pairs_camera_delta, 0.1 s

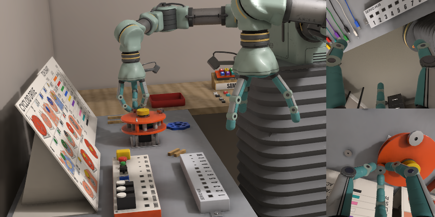R -95 -6 1709, 6 97 23, -5 24 -97, 23, tips 0 -19 147, 17 10 147, -16 10 147. L 199 15 1112, 6 97 24, -21 -22 95, 142, tips 0 82 147, 71 -41 147, -71 -41 147. Base. Camera 494, -6 -97 -23

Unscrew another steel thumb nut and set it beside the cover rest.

R: position x=+1 y=+3 z=+1 rotation rx=-0.5 ry=-9.2 rz=-2.3 grip=-18 thumb thumb_x=+0 thumb_y=+7 thumb_z=-3 index index_x=-9 index_y=-5 index_z=-4 middle middle_x=+9 middle_y=-5 middle_z=-4 | L: position x=+0 y=+0 z=+0 rotation rx=+0.0 ry=+0.0 rz=-0.1 | base forward=+0 left=+0 turn_left=+0.0
